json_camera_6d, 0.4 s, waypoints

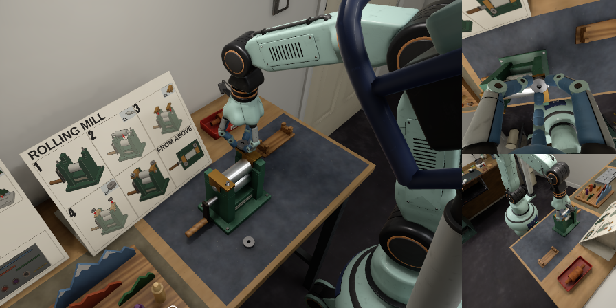R 29 -30 908, 0 68 73, 100 -4 4, 23, tips 0 -19 146, 17 10 146, -17 10 146. Base. Camera 820, 0 -69 -73
{"arm": {"position": [0.029, -0.030, 0.908], "rotation": [-0.063, -0.729, 0.682, 0.998, -0.044, 0.045], "gripper": 0.023, "thumb": [0.000, -0.019, 0.146], "index": [0.017, 0.010, 0.146], "middle": [-0.017, 0.010, 0.146]}, "base": [0.000, 0.000, 0.000]}

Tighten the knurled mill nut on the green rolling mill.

{"arm": {"position": [0.029, -0.030, 0.908], "rotation": [0.446, -0.653, 0.613, 0.895, 0.330, -0.300], "gripper": 0.009, "thumb": [0.000, -0.006, 0.140], "index": [0.001, 0.001, 0.137], "middle": [-0.003, 0.001, 0.138]}, "base": [0.000, 0.000, 0.000]}
